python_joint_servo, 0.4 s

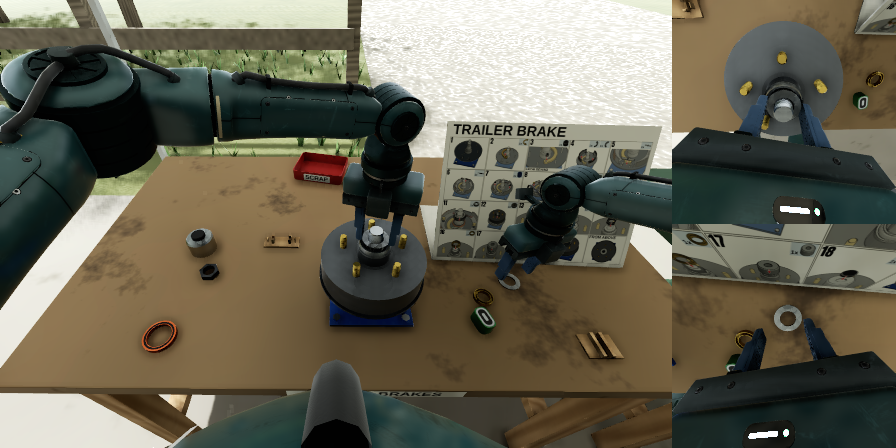R joints 84 58 -105 86 88 -70 14, 486 -367 845, 0 0 -100, 25 -97 0, 54. L joints 100 0 -103 74 103 -80 57, 465 -68 973, 0 0 -100, -26 -97 0, 45. Torso joints 407. Base. Head 0 44. Camera 112 0 1339, 72 0 -70, 0 -100 0
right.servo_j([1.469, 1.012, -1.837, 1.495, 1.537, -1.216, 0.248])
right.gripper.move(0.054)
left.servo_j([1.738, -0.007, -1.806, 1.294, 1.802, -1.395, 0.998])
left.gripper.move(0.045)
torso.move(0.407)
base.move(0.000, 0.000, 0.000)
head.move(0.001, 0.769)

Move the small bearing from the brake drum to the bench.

right.servo_j([1.632, 1.039, -1.812, 1.714, 1.570, -1.382, 0.535])
left.servo_j([1.827, 0.062, -1.762, 1.317, 1.866, -1.471, 0.953])
left.gripper.move(0.039)
torso.move(0.406)
